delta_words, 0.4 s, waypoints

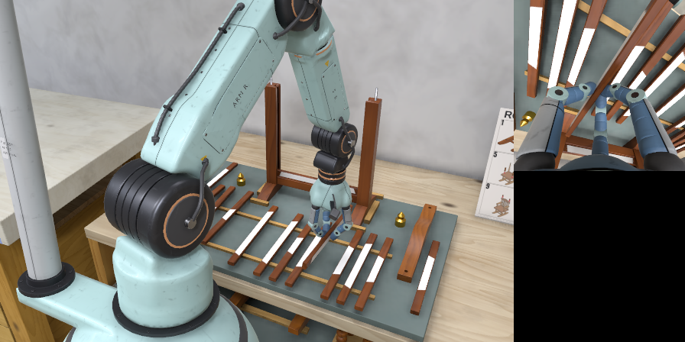R 148 698 906, -1 100 0, -84 0 54, 3, tips 0 -13 145, 5 6 143, -5 6 143. Base. Camera 787, -1 50 87, 100 3 0

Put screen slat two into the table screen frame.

R left 7 up 89 away 56 tipnear 1 cw 23 tipleft 2 open 26t501530480i472481472m528481471 B500500500
